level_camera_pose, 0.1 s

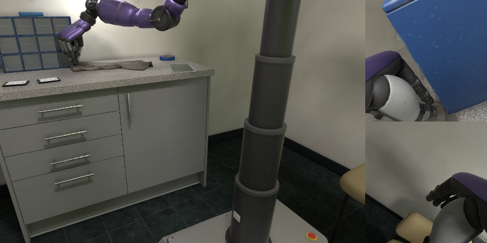R 840 -98 1246, 0 100 0, 89 0 46, 168, tips 26 -19 216, 37 182 218, 7 183 219, -22 184 213, -49 181 180. L -665 258 1601, -10 98 19, 84 -2 54, 0, tips 25 -65 219, 29 -92 220, 11 -79 109, -18 -75 98, -39 -73 89. Camera 1231, 0 39 92, 100 0 0
R710475562500600500589500546168t500500500i500500500m500500500r500500500l500500500 L334565650490598519584498554000t500500500i500500500m500500500r500500500l500500500

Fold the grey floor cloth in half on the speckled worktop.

R710476562500600500589500546168 L333567649488597521584499554000t506460485i507538484l501500500
